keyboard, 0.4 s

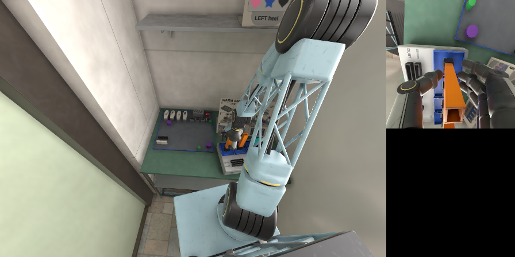R 244 790 529, -2 100 8, -14 -8 99, 33, tips 0 -30 176, 30 33 178, 0 27 179, -30 33 178. Base. Camera 952, 0 77 64, 100 0 0

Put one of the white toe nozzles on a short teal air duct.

> d1 r22 s1 z16 thumb 0 -7 0 index 0 7 0 middle 0 9 -1 ring 0 7 0
